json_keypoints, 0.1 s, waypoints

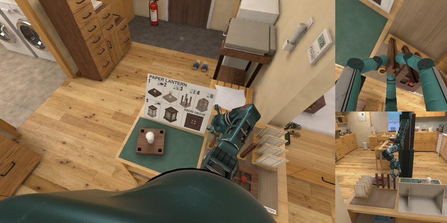R 542 -61 176, 0 0 -100, 6 -100 0, 19, tips 0 -15 151, 16 9 152, -17 10 153. Base. Camera 96 28 946, 52 22 -83, 39 -92 0
{"arm": {"points": [541.9, -60.6, 296.1, 541.0, -41.3, 176.0, 543.3, -80.2, 176.1], "thumb": [0.0, -15.4, 150.9], "index": [16.0, 9.3, 152.4], "middle": [-16.8, 9.7, 152.5]}, "base": [0.0, 0.0, 0.000]}

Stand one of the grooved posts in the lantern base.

{"arm": {"points": [541.5, -59.7, 304.0, 541.1, -47.9, 184.0, 542.5, -71.9, 184.0], "thumb": [0.0, -15.5, 150.8], "index": [10.8, 6.7, 150.2], "middle": [-11.9, 6.8, 150.3]}, "base": [0.4, 0.0, -0.001]}
